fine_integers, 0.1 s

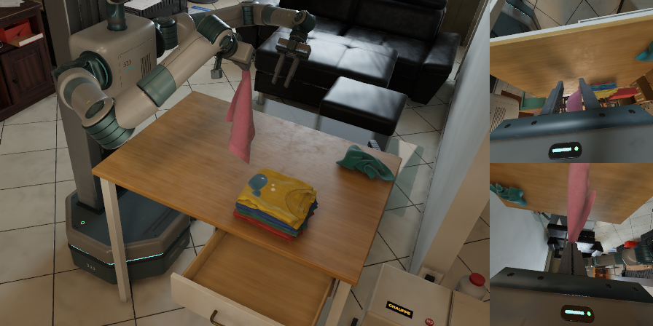R 563 -29 1133, 0 77 -64, -100 0 0, 2. L 564 309 928, 0 -71 -71, 100 0 0, 40. Base. Camera 1074 -1150 1728, -31 72 -62, 89 45 7
56295,-2939,113322,-17042,16988,7939,224,56365,30874,92838,17574,17625,-7274,4024,0,0,0

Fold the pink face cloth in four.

56306,-2952,113301,-17024,17004,7947,0,56357,30885,92839,17559,17655,-7272,4024,-5,-2,-4
